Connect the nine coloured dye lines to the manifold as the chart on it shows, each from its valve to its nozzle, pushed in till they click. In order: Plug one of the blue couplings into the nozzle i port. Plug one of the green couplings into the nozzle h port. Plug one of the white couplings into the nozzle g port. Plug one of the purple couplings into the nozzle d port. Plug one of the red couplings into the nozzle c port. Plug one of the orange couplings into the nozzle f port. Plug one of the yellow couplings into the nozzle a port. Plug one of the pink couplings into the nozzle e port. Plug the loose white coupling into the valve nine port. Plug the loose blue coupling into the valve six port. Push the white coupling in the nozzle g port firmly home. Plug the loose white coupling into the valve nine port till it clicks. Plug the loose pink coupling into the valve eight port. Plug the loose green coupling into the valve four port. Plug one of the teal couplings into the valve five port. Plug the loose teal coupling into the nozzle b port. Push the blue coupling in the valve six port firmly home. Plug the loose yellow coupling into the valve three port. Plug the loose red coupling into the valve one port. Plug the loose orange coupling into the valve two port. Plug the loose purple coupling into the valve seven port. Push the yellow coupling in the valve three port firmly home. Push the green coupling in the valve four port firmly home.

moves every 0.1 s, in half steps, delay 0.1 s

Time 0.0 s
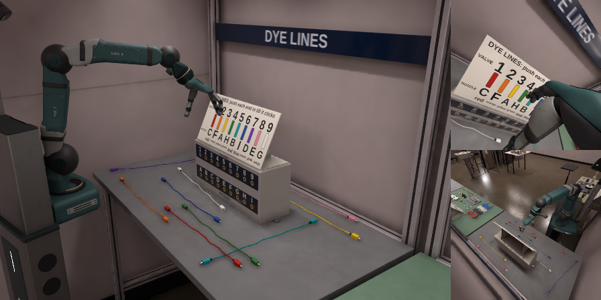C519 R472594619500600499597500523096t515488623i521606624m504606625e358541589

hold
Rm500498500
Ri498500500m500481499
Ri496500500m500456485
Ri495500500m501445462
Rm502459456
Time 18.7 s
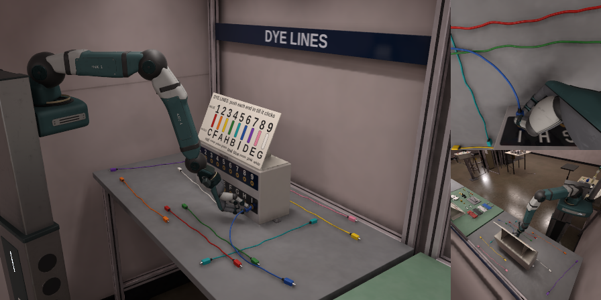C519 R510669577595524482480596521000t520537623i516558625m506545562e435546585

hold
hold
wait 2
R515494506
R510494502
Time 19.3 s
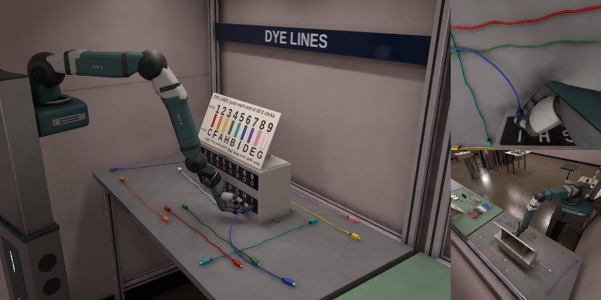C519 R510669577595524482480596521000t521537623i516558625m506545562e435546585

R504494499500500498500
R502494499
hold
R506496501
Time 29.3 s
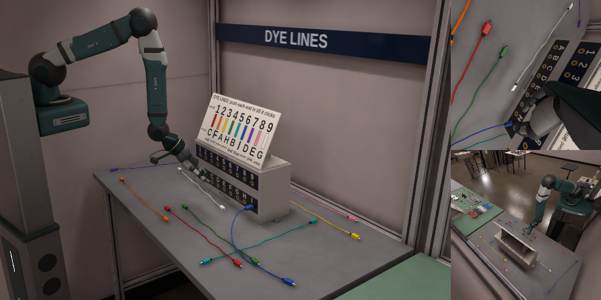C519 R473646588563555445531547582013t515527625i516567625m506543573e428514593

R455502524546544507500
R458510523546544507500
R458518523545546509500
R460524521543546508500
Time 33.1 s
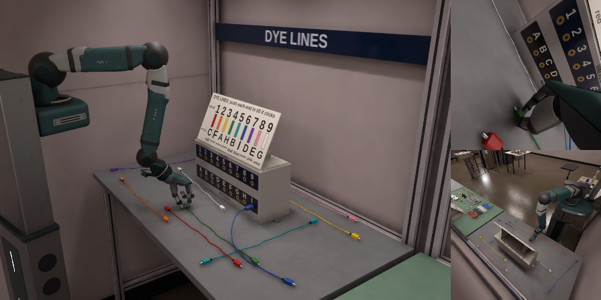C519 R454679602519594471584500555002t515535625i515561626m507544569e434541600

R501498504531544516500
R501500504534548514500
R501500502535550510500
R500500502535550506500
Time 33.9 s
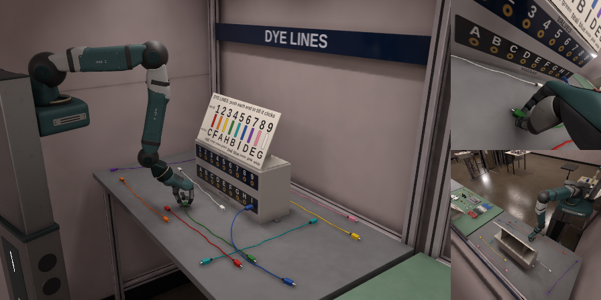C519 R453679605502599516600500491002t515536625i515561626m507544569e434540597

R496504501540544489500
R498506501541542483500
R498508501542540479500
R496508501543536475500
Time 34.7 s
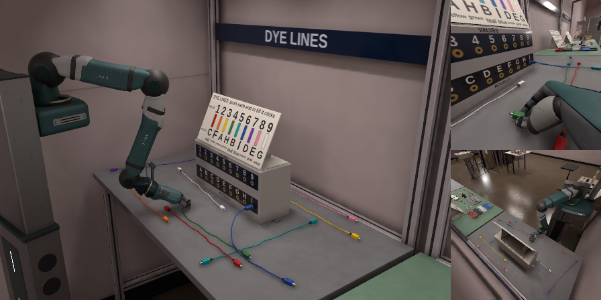C519 R454680608549564560577500437002t516536625i515561626m507544569e433565596

hold
hold
Rt499504499
Rt500510497i502488496
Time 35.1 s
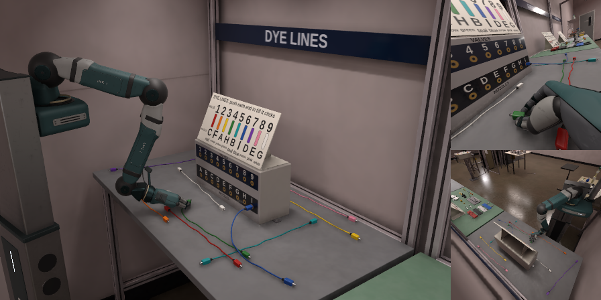C519 R453680608555556562575500434001t516536625i515561626m507544569e432570596

Rt501520492i504479491m500500499
Rt502529487i506471486m500500497
Ri505473487
Rm500500497
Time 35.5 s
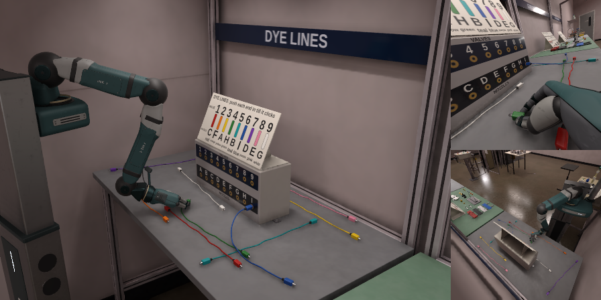C519 R453680608555556562575500434000t516538624i517558625m507544568e432570596

Rm500500497
hold
hold
hold
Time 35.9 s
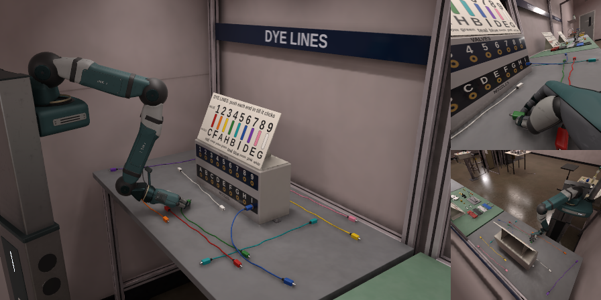C519 R453680608555556562575500434000t516537624i516558625m507544564e432570596

hold
hold
hold
hold
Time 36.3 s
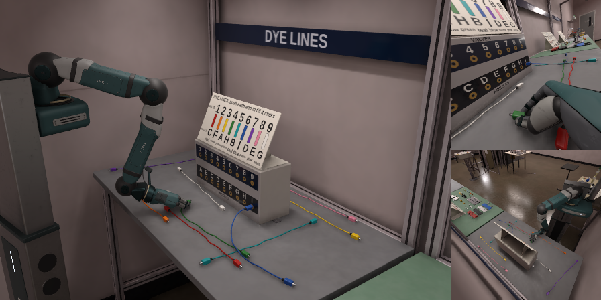C519 R453680608555556562575500434000t516537624i516559625m507544563e432570596

hold
hold
R500478498
R505454497500502500500
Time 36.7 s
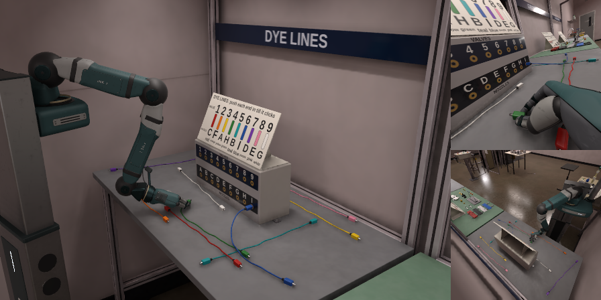C519 R453680608555556562575500434000t516537624i516559625m507544563e432570596

R522434485501506504500
R540424468504512509500
R558428454507516516500
R571438445508520520500
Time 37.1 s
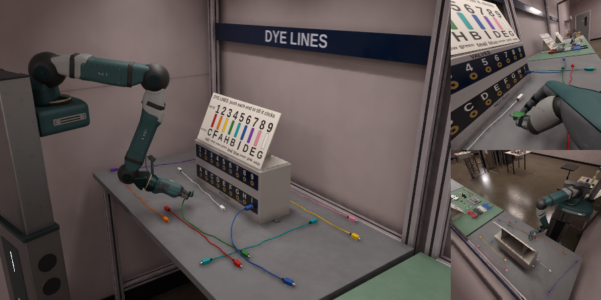C519 R458667604556557560572503430000t515537624i516559625m507544563e435555593

R579450436509522523500
R582464433509522525500
R584484431509520525500
R586500430507520522500
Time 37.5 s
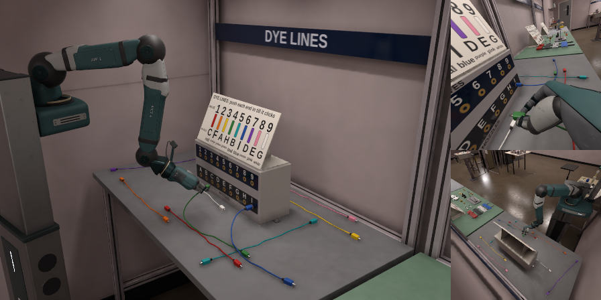C519 R475656591555562556558520421000t515537624i516559625m507544563e434532584

R587520438508516520500
R581536453506512518500
R560544481504506511500
R536544502501500504500
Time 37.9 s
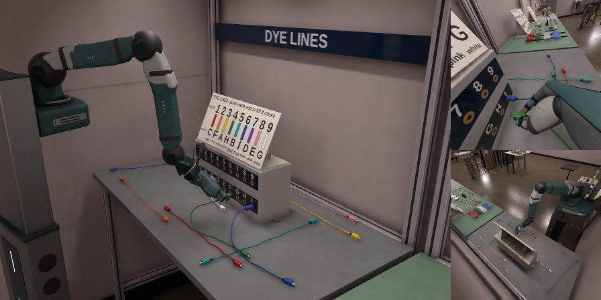C519 R494660579552567553544533416000t515537624i516559625m507544563e433532577

R519534508500496500500
R509520506
R501510502
R500502500
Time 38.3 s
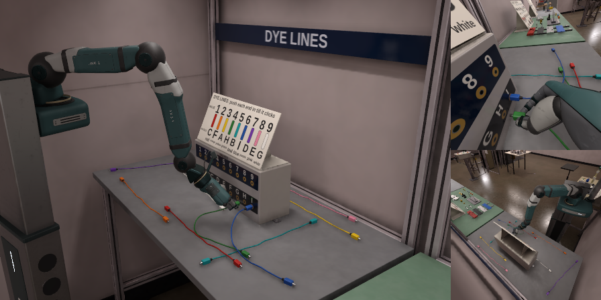C519 R499668581550568554544534417000t515537624i516559625m507544563e435540578

hold
hold
hold
R500500500
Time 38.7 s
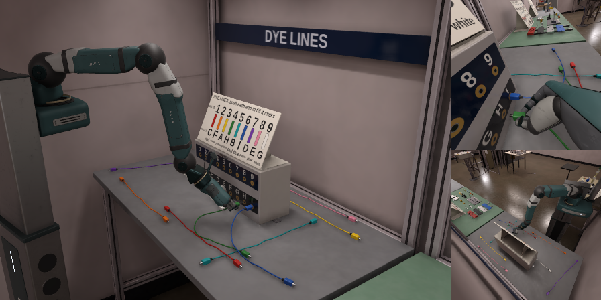C519 R499668581550568554544534417000t515537624i516559625m507544563e435540578

hold
hold
R501500502503502505500
R505498503506504510500
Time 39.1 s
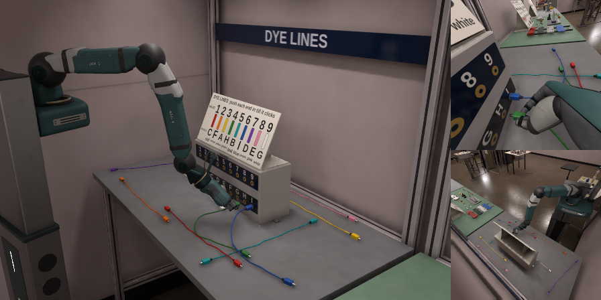C519 R499668581550568554544534417000t515537624i516559625m507544563e435540578

R509496504507506512500
R509498504507506514500
R509498506505504512500
R509498506
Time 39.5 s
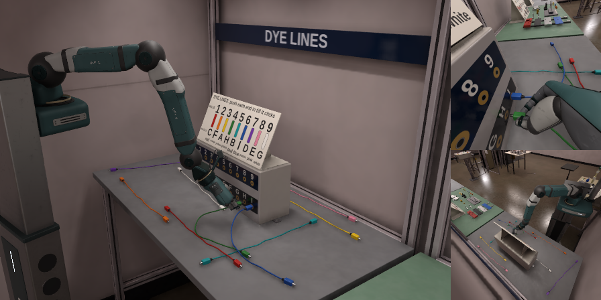C519 R501668582546569556537542417000t515537624i516559625m507544563e434538579

R509500506
R511500507500498500500
R511500507
R511500507
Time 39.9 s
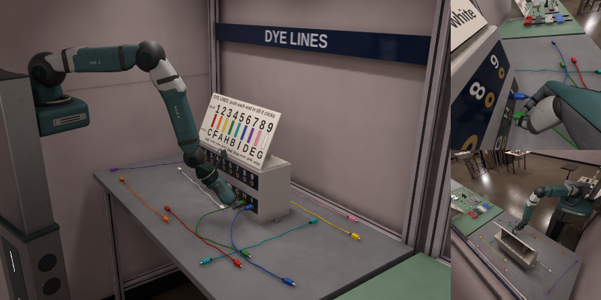C519 R503667583545570556537543418000t515537624i516559625m507544563e435538580

R511500507
hold
R507498506499498498500
hold
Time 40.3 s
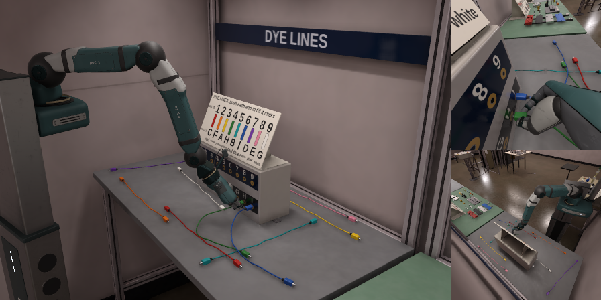C519 R504667584544570556537543418000t513537624i516559625m507544563e435539580

hold
R503500505500500500500
Rt506532484i506468484m500501499
R506500508t507533483i507468483
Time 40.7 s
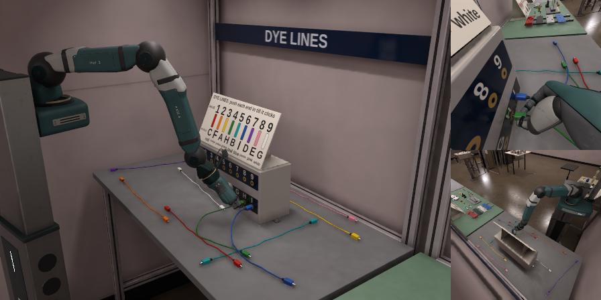C519 R504667584544570556537543418000t514537624i516559625m507544563e435539580

R512498511500498500500
R514498511i507467482
R516498512
R516502512500498498500
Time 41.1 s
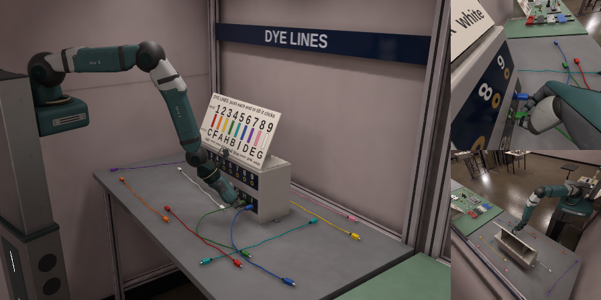C519 R505667584544570557537543418000t512539623i516560625m507545563e435539581

R514502511
R510500509
hold
hold
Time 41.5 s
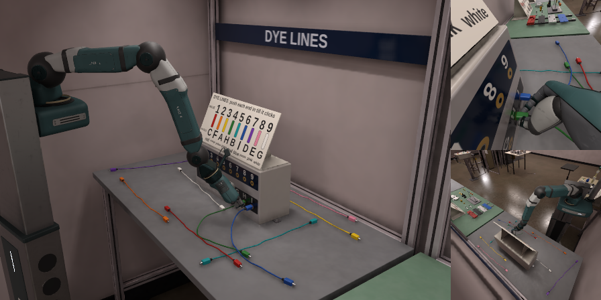C519 R506667585544570557538543418000t511539623i516560625m507545563e435539581

R505500505t508524489i505474488
R503500503t503509497i502491497
R501500502t500499500i500501500
R500500502t500497500i500503500
R498500501500500500500t500495500i499504500
R496498499t502492500i499504499m500499505
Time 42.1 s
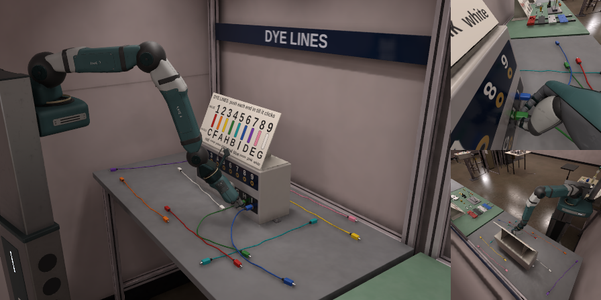C519 R505667585544570557538543418002t511537623i516563626m507545563e435539581

R483492486500502500500t503494501i499503500m500499504
R469484476498502500500t503496501i500499500m500499508
R468474478486486497500m499500505
R474470488473466494500t501496500i500502500
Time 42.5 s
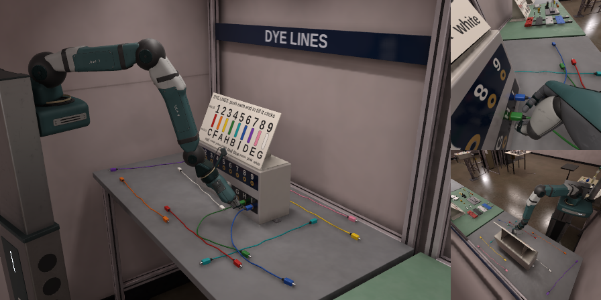C519 R502666582544570556537542417011t514529624i515567625m507544567e434536580

R481480502465456492500t501496500m500500502
R487490511461452493500i500503500m500500502
R490494518459450492500m500500502
R489494520459450492500m500500502
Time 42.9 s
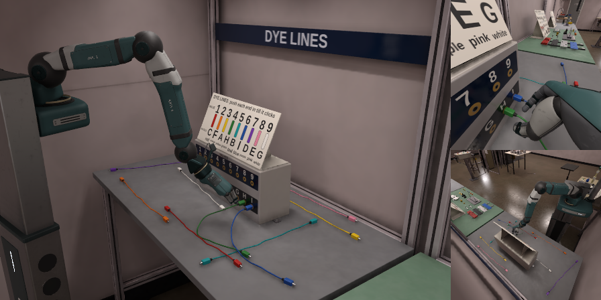C519 R497661581533581548563519425015t515526624i515568625m506544572e433531579

R489496520459452492500
R491498522459452492500
R491498522457452492500m500500501
R491498522457454492500
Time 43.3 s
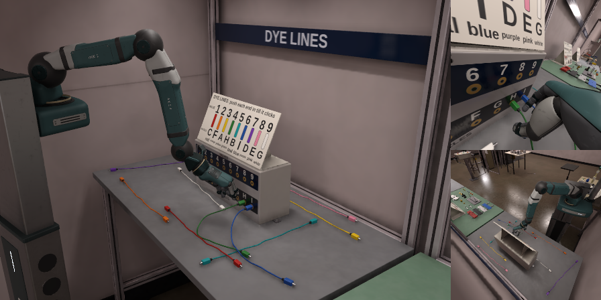C519 R494661584523593530587494452016t515525624i515569625m506544574e433530581

R488500524457454492500
R488500524455456489500
R488500524455456489500
R486502523455456489500
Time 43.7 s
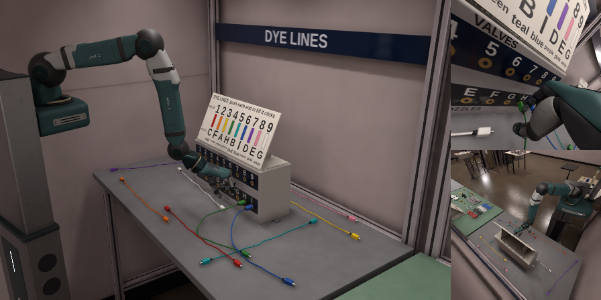C519 R492661588523597505597477490016t515525624i515569625m506544574e433530585

R488504524453458489500
R487504522453458489500
R487504522452458487500
R487506522452460487500
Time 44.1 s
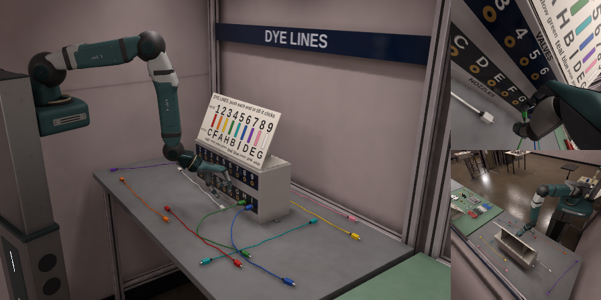C519 R489661592534592480591473530016t515525624i515569625m506544574e434532590

R487508522452462487500
R485508521450462484500
R485512521448462484500
R482520524452466485500
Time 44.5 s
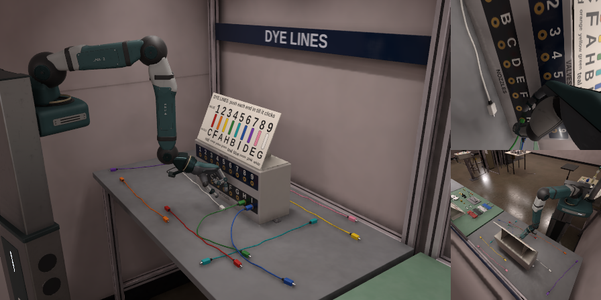C519 R487662595552576461574482564016t515525624i515569625m506544574e434536594

R486536523468476488500
R492546519485486494500
R496532509494494499500
hold
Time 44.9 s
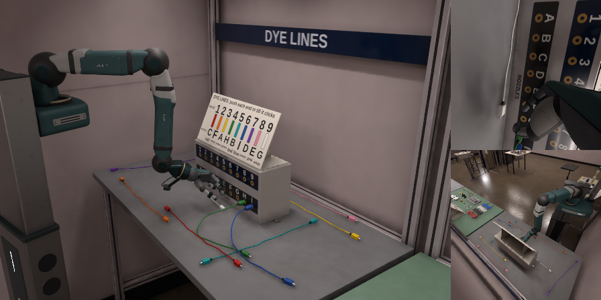C519 R485668600566560455559495580016t515525624i515569625m506544574e435547599

hold
hold
R500500502
hold
hold
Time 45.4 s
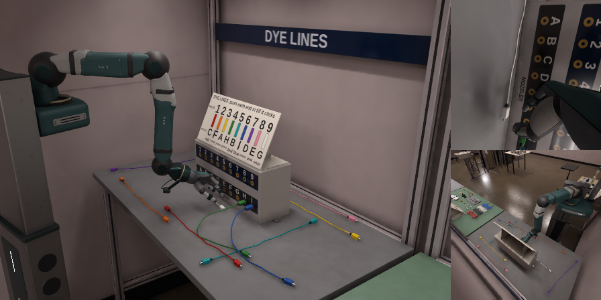C519 R484670600567560455559496581016t515525624i515569625m506544574e435548599

R509506498520514509500t500501500i500499500
R515514495542528520500t501506499i501494499m500500499
R517514496550534524500t500501500i500499500m499500500
R513514497548536524500t501507498i501493498m500500499
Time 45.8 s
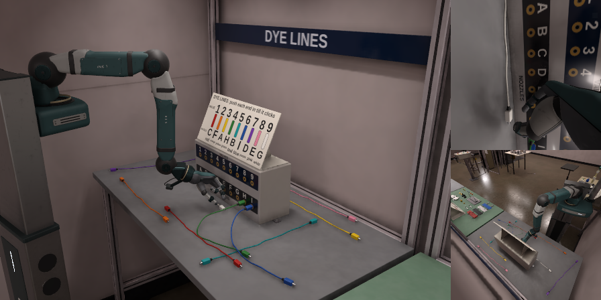C519 R486672600554574460570486570012t515528624i516566625m506544574e435547598

R511518496544534523500t500498500i500501500m500500501
R509520496537532519500t500502501i500497501
R505520497522520511500i499499501
R500518500t500503500i500496500
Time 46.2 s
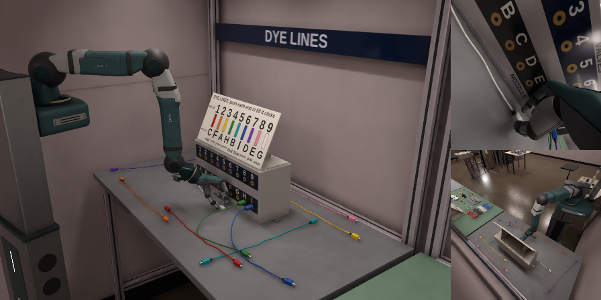C519 R488677600534591475587480545010t515529624i516564626m506543574e435546595

R500510502t500505500i500494500
Rt501504500
R502506500i500495500
Rt502504499i501494498m500500499
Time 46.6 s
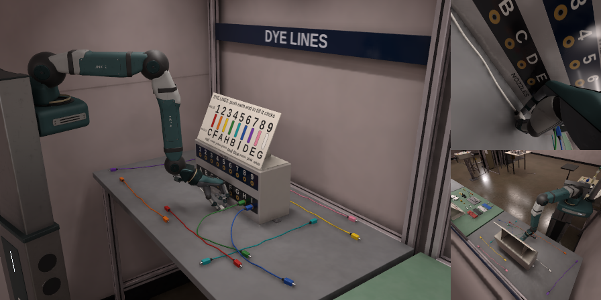C519 R488678600532592476588481544003t514533624i516560626m506544575e435547595

Rt503515495i503483493m500500497
Rt504525490i505474488
Rt505528488i506473487m500500497
Rt505528488i505473487m500500497
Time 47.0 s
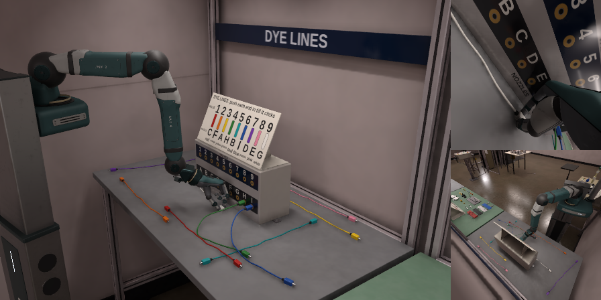C519 R488679600532592476588481544001t513535624i516557625m506544572e435547595

R500500502m500500497
R496484501i506472486m500500497
R488470497497498503500t505524490i504475488m500500497
R465470492490492518500t505517494i503482493m500500497
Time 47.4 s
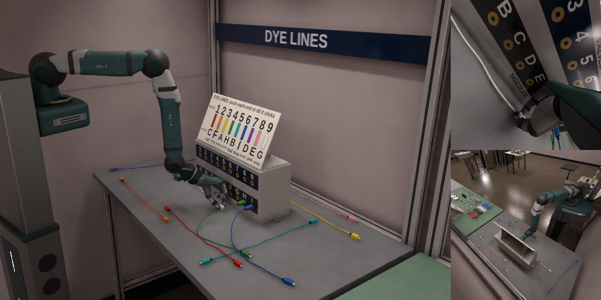C519 R487676600532592476588481544001t513535624i516557625m506544568e435546595

R443482489483488529500t504512496i502487495m500500497
R447506490485488527500t503514496i501486495m500500497
R463524491489492520500t503517494i502483493m500500497
R483526494495496511500t503516495i502485494
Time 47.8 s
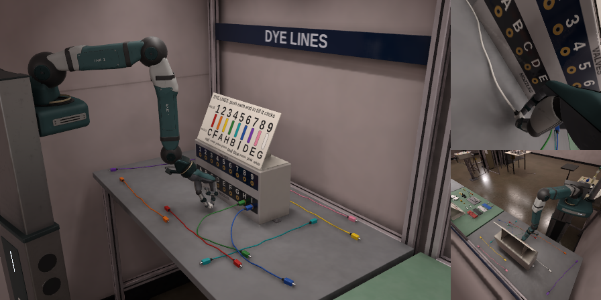C519 R476675597518593468585501552002t514534624i516557625m506544565e434537595

R494522499t503513496i502487496m500501498
R498512500
Ri502488496
Rt503517494i502485494
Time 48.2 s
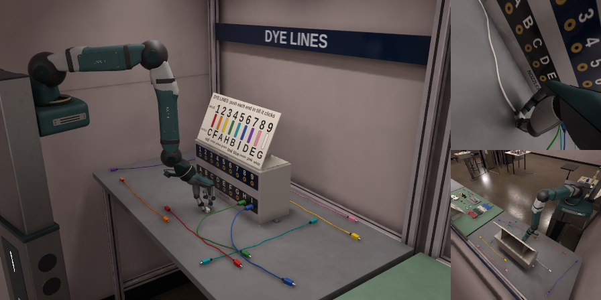C519 R475678597515593467585504553002t514534624i517557626m507545562e435539595

Rt503520493i503482492
Rt502516494i502485494
Rt501505499i501495499
Rt500499500i499501500
Rt500497500i500503500
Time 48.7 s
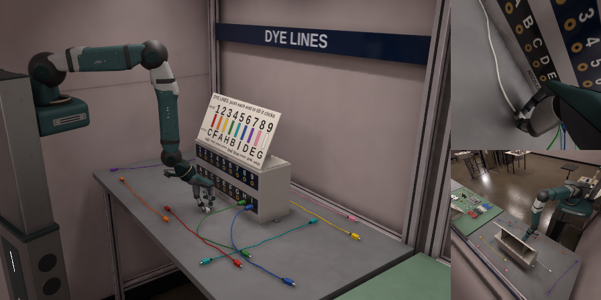C519 R475679597515593467585504553003t514533624i516557625m507545562e435539595

Rt501495500i500505500
hold
Rt500498500
Rt500501500i500504501
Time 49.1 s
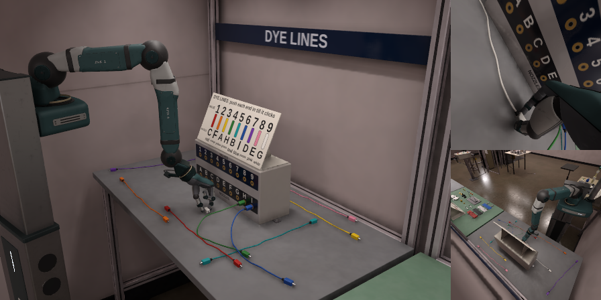C519 R474679597515593467585505553009t515529624i516560625m507545562e435539595

Rt500501500
Ri499504500
hold
Ri499503500
R500498500
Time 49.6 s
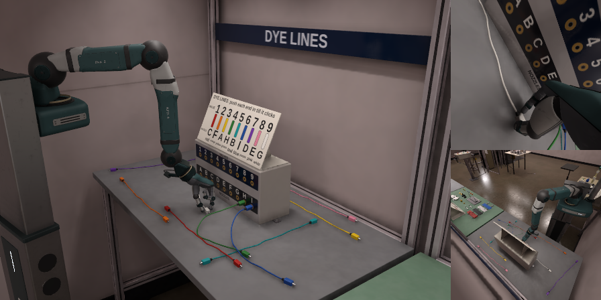C519 R474679597515593467585504553010t515529624i516564625m507545562e435539595

R500482500
R500466500499498498500m500499503
R496460501492488490500m500499504
R491462502484478482500t500497500i500503500m500499508
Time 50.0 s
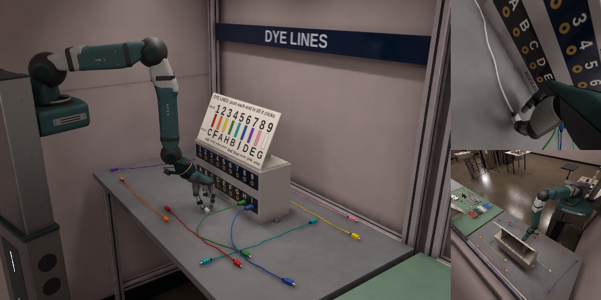C519 R475675597516593467585504553011t515529624i515565625m507545563e434536595

R491470502475470476500
R489476502470466472500m500500504
R487480501468468470500m500500502
R489484502470470470500m500500502
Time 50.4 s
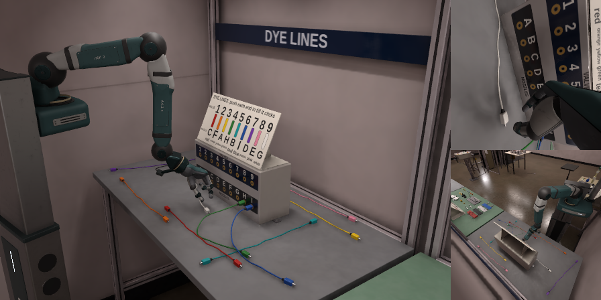C519 R474667597539582458572501570014t514526624i515568626m507543570e434533597

R493510503480482481500m500500502
R496534501492492492500m500500502
R498528500m500500502
hold
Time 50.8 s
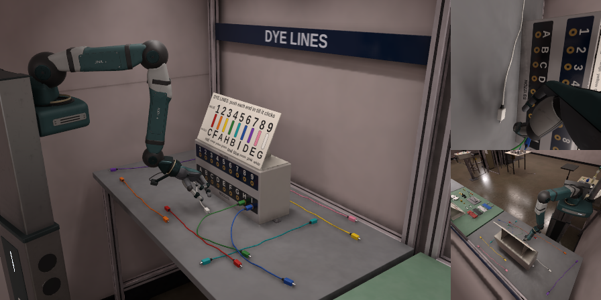C519 R472668597557568454561503579015t514526624i515568626m507543572e434541598

hold
hold
hold
R505508497518516512500t501501500i500498500
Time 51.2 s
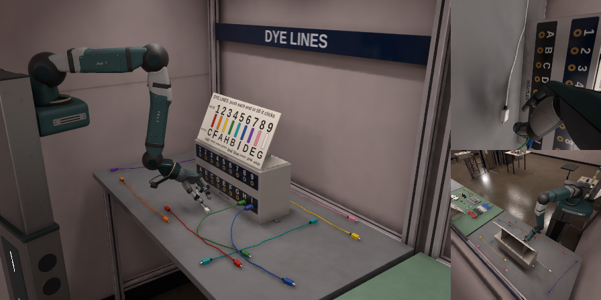C519 R472670597557568454561503579015t514526624i515568626m507543574e435542598

R507516496535532525500
R509516496540538530500i500499500
R507516496538540532500
R507516496534540529500
